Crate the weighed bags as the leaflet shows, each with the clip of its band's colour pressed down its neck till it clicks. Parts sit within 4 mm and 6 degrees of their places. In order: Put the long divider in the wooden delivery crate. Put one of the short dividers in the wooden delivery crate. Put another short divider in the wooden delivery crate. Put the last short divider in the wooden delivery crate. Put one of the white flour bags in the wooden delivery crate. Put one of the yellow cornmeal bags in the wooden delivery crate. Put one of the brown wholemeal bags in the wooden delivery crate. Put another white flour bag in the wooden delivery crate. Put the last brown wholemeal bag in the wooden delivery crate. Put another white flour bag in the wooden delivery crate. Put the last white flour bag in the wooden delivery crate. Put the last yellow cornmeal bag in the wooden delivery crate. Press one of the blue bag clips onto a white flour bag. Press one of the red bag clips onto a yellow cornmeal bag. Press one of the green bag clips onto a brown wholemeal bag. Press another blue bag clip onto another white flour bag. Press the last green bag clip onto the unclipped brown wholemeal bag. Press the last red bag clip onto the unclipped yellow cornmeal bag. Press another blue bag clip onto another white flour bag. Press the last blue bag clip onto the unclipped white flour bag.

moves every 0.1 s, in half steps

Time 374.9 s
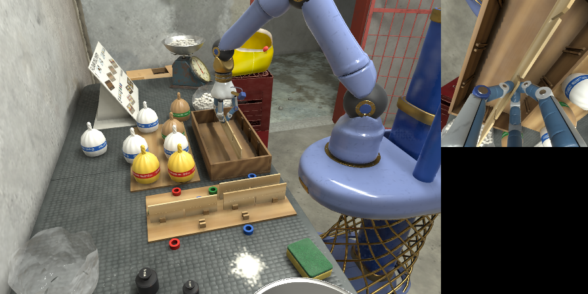C532 R506633509502600499402502479000t500491646i505504645m495504645e554522469

hold
hold
hold
R500486500
R500472500
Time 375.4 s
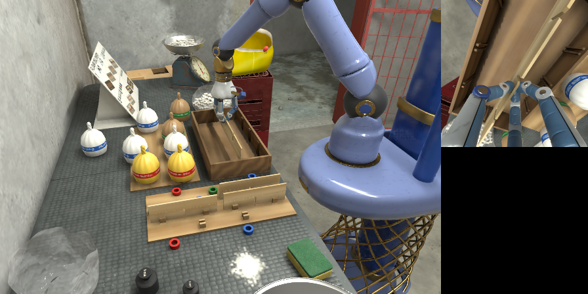C532 R506632509502600499402502479000t500491646i505504645m495504645e555521468

R500466500
R498472501
R498484501
R500494500
hold
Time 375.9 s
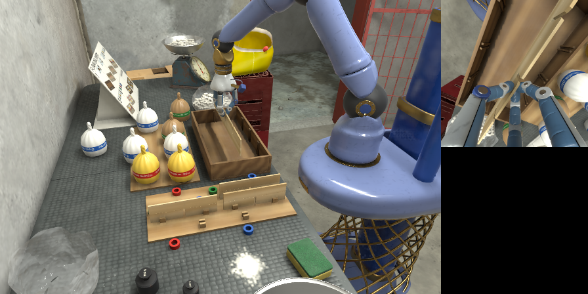C532 R506626510502600499402502479000t500491646i505504645m495504645e557519467

hold
hold
hold
hold
hold
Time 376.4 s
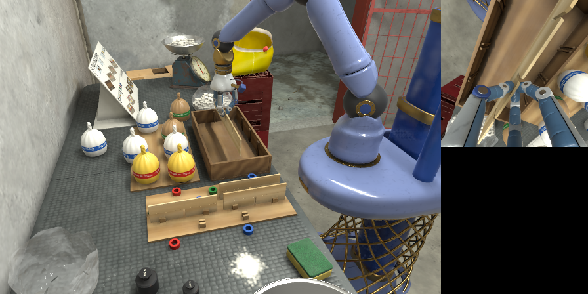C532 R506626510502600499402502479000t500491646i505504645m495504645e557519467

hold
hold
hold
hold
hold
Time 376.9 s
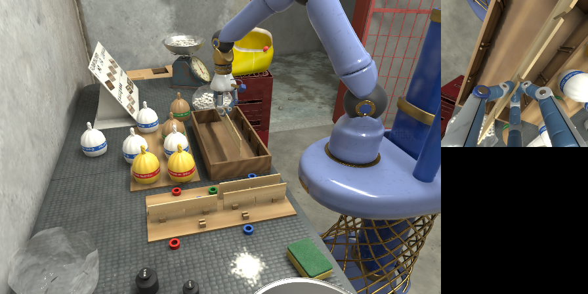C532 R506626510502600499402502479000t500491646i505504645m495504645e557519467

R503506500499500498500
R504514502
R501514502
R502508499503500500500
R500506497
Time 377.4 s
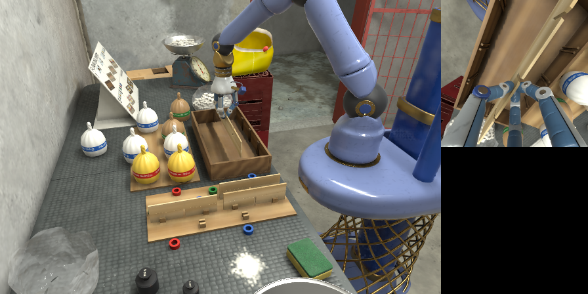C532 R506629510503600499402503479000t500491646i505504645m495504645e556520468

R500506497
R500504497
R500502497
R500502497497500500500
R500506500
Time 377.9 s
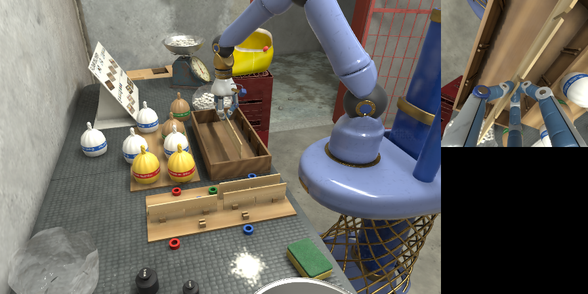C532 R506630509503600499402503479000t500491646i505504645m495504645e555520468

R498508501
R498508501
R501510502
R503510500
R500506500
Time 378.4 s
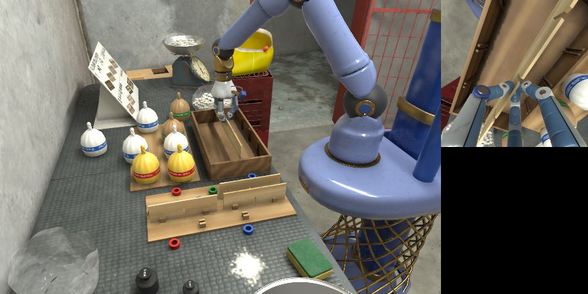C532 R506632509503600499402503479000t500491646i505504645m495504645e554522469

hold
hold
hold
hold
hold
